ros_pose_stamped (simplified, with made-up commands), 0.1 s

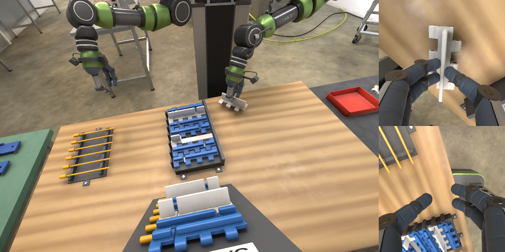R 328 -381 193, -9 -1 -100, -99 -13 9, 27, tips 0 -22 145, 12 21 146, -12 21 146. L 205 88 71, -8 4 -100, 88 -46 -9, 4, tips 0 12 146, 12 -10 147, -12 -9 147. Base. Camera 791 58 576, -61 -20 -77, -19 98 -10
right_pose: {position: {x: 0.3275, y: -0.3813, z: 0.1930}, orientation: {x: 0.750, y: -0.660, z: -0.029, w: 0.034}}
right_gripper: {position: 0.0267}
right_thumb: {thumb_x: 0.0000, thumb_y: -0.0224, thumb_z: 0.1451}
right_index: {index_x: 0.0115, index_y: 0.0214, index_z: 0.1464}
right_middle: {middle_x: -0.0115, middle_y: 0.0214, middle_z: 0.1464}
left_pose: {position: {x: 0.2052, y: 0.0883, z: 0.0711}, orientation: {x: -0.855, y: -0.517, z: 0.025, w: 0.038}}
left_gripper: {position: 0.0037}
left_thumb: {thumb_x: 0.0000, thumb_y: 0.0116, thumb_z: 0.1459}
left_index: {index_x: 0.0115, index_y: -0.0097, index_z: 0.1469}
left_middle: {middle_x: -0.0115, middle_y: -0.0087, middle_z: 0.1472}
base: {forward: 0.0000, left: 0.0000, turn_left: 0.000}

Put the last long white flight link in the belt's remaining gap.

right_pose: {position: {x: 0.3274, y: -0.3812, z: 0.1931}, orientation: {x: 0.750, y: -0.660, z: -0.028, w: 0.035}}
right_gripper: {position: 0.0265}
right_thumb: {thumb_x: 0.0000, thumb_y: -0.0224, thumb_z: 0.1450}
right_index: {index_x: 0.0115, index_y: 0.0208, index_z: 0.1458}
right_middle: {middle_x: -0.0115, middle_y: 0.0208, middle_z: 0.1458}
left_pose: {position: {x: 0.2357, y: 0.0700, z: 0.1188}, orientation: {x: -0.807, y: -0.590, z: 0.025, w: 0.035}}
left_gripper: {position: 0.0000}
left_thumb: {thumb_x: 0.0000, thumb_y: 0.0036, thumb_z: 0.1419}
left_index: {index_x: 0.0115, index_y: -0.0057, index_z: 0.1440}
left_middle: {middle_x: -0.0115, middle_y: -0.0027, middle_z: 0.1442}
base: {forward: 0.0001, left: 0.0000, turn_left: 0.000}
